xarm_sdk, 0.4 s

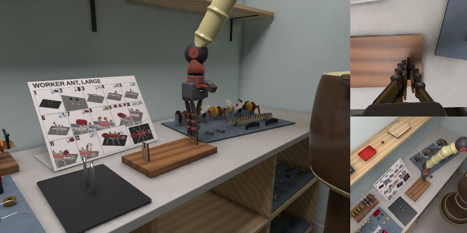R 377 450 77, 0 2 -100, 35 -94 -2, 5. Base. Camera -431 849 338, 90 -36 -23, -37 -93 0
arm.set_servo_cartesian([377.2, 450.3, 77.0, -179.0, -0.1, 20.6])
arm.set_gripper_position(32)
base.move(0.0, 0.0, 0.0)

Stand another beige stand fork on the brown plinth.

arm.set_servo_cartesian([377.1, 450.7, 72.2, -179.4, -0.2, 20.5])
arm.set_gripper_position(1)
base.move(0.0, 0.1, 0.0)
